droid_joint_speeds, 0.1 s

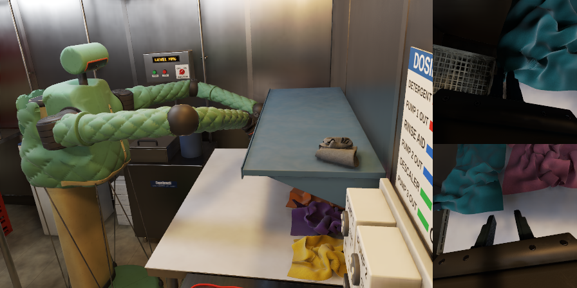R joints 97 2 -107 86 -120 55 -100, 846 308 1006, 55 29 -78, 34 -93 -11, 36. L joints 85 70 -97 95 69 -54 37, 860 578 943, 49 4 -87, 7 -100 0, 8. Torso joints 705. Base. Camera 1104 -1336 1646, -29 89 -34, 96 28 -8

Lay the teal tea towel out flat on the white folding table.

[-0.03, -0.20, -0.02, -0.27, 0.19, 0.12, -0.11, 0.70, 0.00, 0.00, 0.00, 0.00, 0.00, 0.01, -0.01, 0.94, 0.000, 0.000, 0.000, 0.00]
